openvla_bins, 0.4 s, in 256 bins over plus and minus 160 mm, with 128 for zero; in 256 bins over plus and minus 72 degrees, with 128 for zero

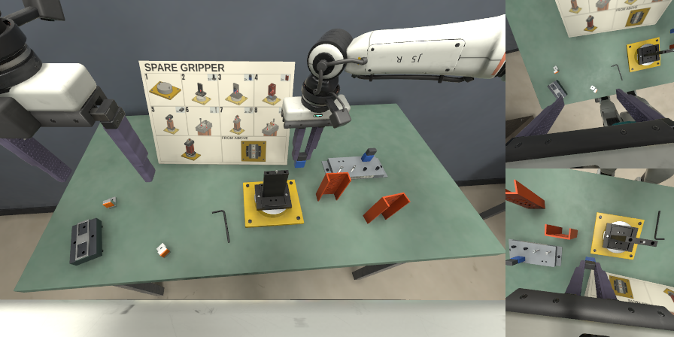R 129 -38 557, 0 58 82, -100 6 -4, 23. L -238 6 336, 0 58 81, 100 0 0, 128. Base. Head 0 54. Camera 1355, 0 -58 -81

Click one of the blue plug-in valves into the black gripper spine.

76 146 116 128 128 128 0 128 128 128 128 128 128 255 128 128 128 128 128
